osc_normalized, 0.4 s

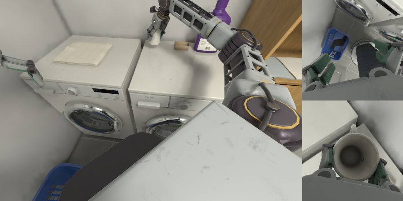R 722 -563 96, 49 -5 -87, -12 -99 -1, 70. L 494 116 187, 0 0 -100, 0 -100 0, 112. Camera 87 -48 422, 50 -38 -78, -61 -79 0

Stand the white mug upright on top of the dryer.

[0.035, -0.173, -0.197, 0.001, -0.002, -0.066, 0.13, 0.000, 0.000, 0.000, 0.000, 0.000, 0.000, -1.00]
